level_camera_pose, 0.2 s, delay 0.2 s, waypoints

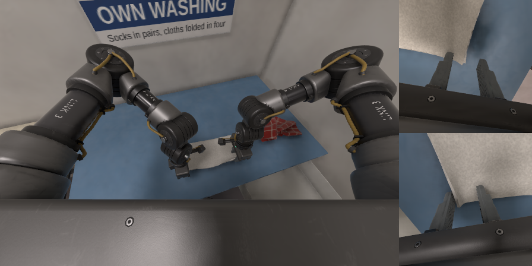R 171 590 253, 0 100 -1, -22 1 98, 34. L -69 576 179, 0 100 -1, 23 -1 -97, 37. Base. Head 0 57. Camera 1414, 0 84 54, 100 0 0
R543648313500600499478501598034 L483644295500600499523499403037 B500500500 E500500

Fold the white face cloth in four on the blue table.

R544643308500600500478500598039 L479631302504600496550495414039 E500499
